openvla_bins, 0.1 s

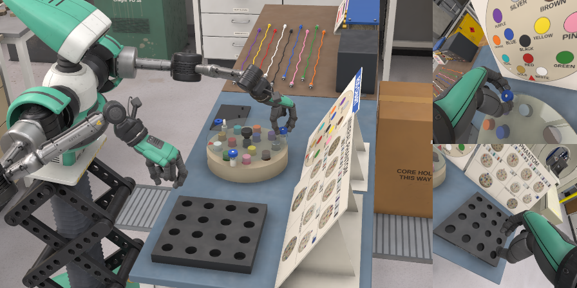R -122 91 1523, 5 86 51, 98 5 -19, 31, tips 15 24 124, 23 70 125, 6 70 125, -10 40 66, -22 39 59. L 202 -46 1884, 5 86 52, -85 31 -43, 23, tips 15 -28 125, 24 -66 125, 6 -66 126, -10 -40 66, -22 -39 59. Base. Camera 1039, -5 -85 -52

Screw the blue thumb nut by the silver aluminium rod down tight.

128 128 128 128 128 128 80 128 128 128 128 128 128 128 128 128 128 128 128 128 128 128 128 128 128 128 136 132 13 128 126 127 128 129 128 128 129 128 128 128 128 128 128 128 128 128 128
